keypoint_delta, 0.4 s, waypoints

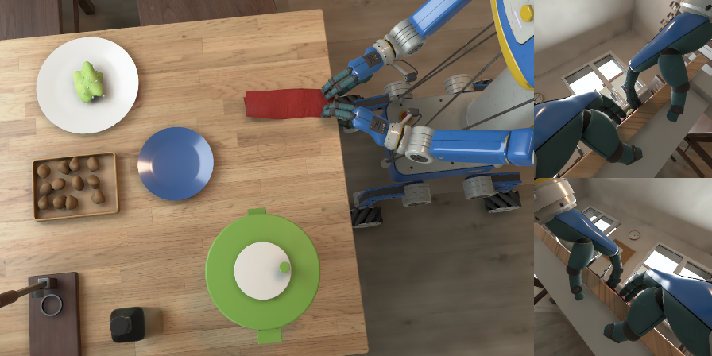R 169 1425 522, -66 64 -40, -54 -77 -34, 57, tips 16 12 125, 21 85 125, 4 84 125. L 167 1425 457, -73 64 24, 61 77 -20, 58, tips 16 -12 125, 21 -86 125, 4 -83 125. Base. Camera 2160, 0 98 21, 100 0 0

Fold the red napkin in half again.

R501497498494493497506512505t500506500i500494500m500494500 L502497501496493502508511499t500496500i500506500m500506500 B500500500
